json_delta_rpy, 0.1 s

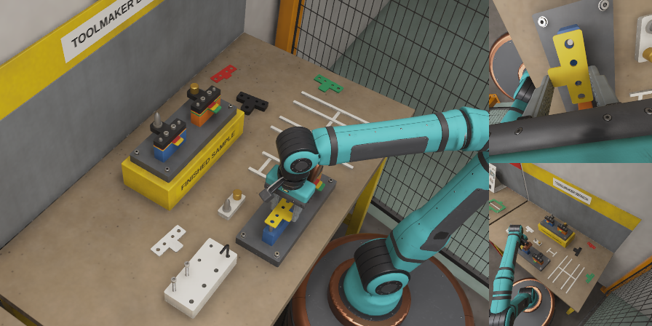R 342 177 114, 0 0 -100, 99 -15 0, 50. Camera 147 1043 1292, 22 -62 -76, -91 -41 7

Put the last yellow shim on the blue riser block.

{"arm": {"position": {"x": 0.0, "y": 0.0, "z": -2.0}, "grip": 0.36}}
